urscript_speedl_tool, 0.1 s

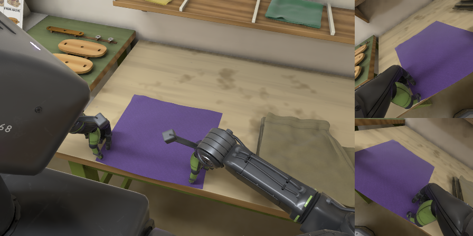R 66 678 512, -20 98 -9, 21 13 97, 14, tips 15 27 124, 15 68 126, 7 43 74, -10 40 66, -21 39 60. L -183 678 585, 12 98 -18, -34 -12 -93, 13, tips 15 -27 124, 15 -67 126, 7 -43 75, -10 -40 66, -21 -39 59. Base. Camera 696, 2 68 73, 100 -3 0

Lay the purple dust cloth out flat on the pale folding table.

speedl(in_tool([0.002, -0.059, 0.009, 0.00, 0.00, 0.00]), a=5) # right
rq_move(220) # right
set_thumb([0.000, 0.000, 0.000]) # right
set_index([0.000, 0.000, 0.000]) # right
set_middle([0.000, 0.000, 0.000]) # right
set_ring([0.000, 0.000, 0.000]) # right
set_little([0.000, 0.000, 0.000]) # right
speedl(in_tool([0.004, 0.061, 0.009, 0.00, 0.00, 0.00]), a=5) # left
rq_move(220) # left
set_thumb([0.000, 0.000, 0.000]) # left
set_index([0.000, 0.000, 0.000]) # left
set_middle([0.000, 0.000, 0.000]) # left
set_ring([0.000, 0.000, 0.000]) # left
set_little([0.000, 0.000, 0.000]) # left
set_base([0.000, 0.000, 0.00])
